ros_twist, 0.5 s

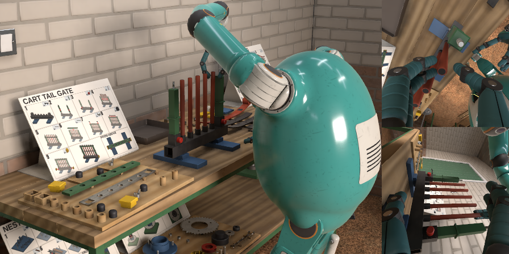R 287 -174 962, 23 95 21, -24 -16 96, 126, tips 0 -75 146, 12 74 147, -12 74 147. L 434 -126 1139, 6 3 -100, -86 -51 -6, 26, tips 0 22 146, 12 -22 147, -12 -21 146. Base. Camera -721 1568 1523, 58 -77 -28, -80 -60 -1

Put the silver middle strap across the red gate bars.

right_twist: {linear: {x: 0.000, y: 0.000, z: 0.000}, angular: {x: 0.00, y: 0.00, z: 0.00}}
right_gripper: {position: 0.126}
right_thumb: {thumb_x: 0.000, thumb_y: 0.000, thumb_z: 0.000}
right_index: {index_x: 0.000, index_y: 0.000, index_z: 0.000}
right_middle: {middle_x: 0.000, middle_y: 0.000, middle_z: 0.000}
left_twist: {linear: {x: 0.001, y: -0.001, z: 0.039}, angular: {x: 0.00, y: 0.00, z: 0.00}}
left_gripper: {position: 0.029}
left_thumb: {thumb_x: 0.000, thumb_y: 0.004, thumb_z: 0.000}
left_index: {index_x: 0.000, index_y: -0.002, index_z: 0.000}
left_middle: {middle_x: 0.000, middle_y: -0.004, middle_z: 0.000}
cmd_vel: {linear: {x: 0.000, y: 0.000}, angular: {z: 0.000}}
